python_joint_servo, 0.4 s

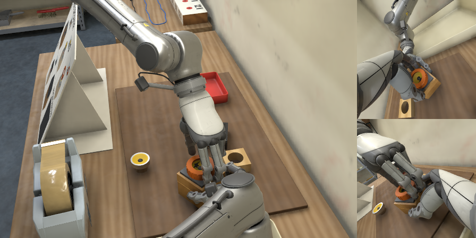R joints 26 2 -28 56 84 -43 -12, 574 108 50, -36 79 -50, 91 41 0, 66, tips 12 10 134, 25 91 135, 6 92 135, -11 92 131. L joints 49 45 -80 94 83 -34 -36, 568 122 95, 1 1 -100, -9 100 1, 74, tips 11 -6 134, 26 -96 136, 7 -96 135, -11 -43 71. Torso joints 942. Base. Camera 341 -431 668, 25 75 -61, 93 -35 -5
right.servo_j([0.462, 0.043, -0.484, 0.986, 1.467, -0.758, -0.212])
right.gripper.move(0.066)
right.move_thumb(0.012, 0.010, 0.134)
right.move_index(0.025, 0.091, 0.135)
right.move_middle(0.006, 0.092, 0.135)
right.move_ring(-0.011, 0.092, 0.131)
left.servo_j([0.860, 0.781, -1.393, 1.634, 1.444, -0.600, -0.628])
left.gripper.move(0.074)
left.move_thumb(0.011, -0.006, 0.134)
left.move_index(0.026, -0.096, 0.136)
left.move_middle(0.007, -0.096, 0.135)
left.move_ring(-0.011, -0.043, 0.071)
torso.move(0.942)
base.move(0.000, 0.000, 0.000)

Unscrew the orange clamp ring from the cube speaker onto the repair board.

right.servo_j([0.463, 0.039, -0.482, 0.974, 1.470, -0.756, -0.225])
right.gripper.move(0.051)
right.move_thumb(0.015, 0.055, 0.123)
right.move_index(0.023, 0.065, 0.131)
right.move_middle(0.006, 0.078, 0.133)
right.move_ring(-0.011, 0.086, 0.130)
left.servo_j([0.978, 0.577, -1.321, 1.265, 1.879, -1.189, -1.648])
left.gripper.move(0.075)
left.move_thumb(0.012, -0.006, 0.134)
left.move_index(0.025, -0.096, 0.136)
left.move_ring(-0.011, -0.044, 0.071)
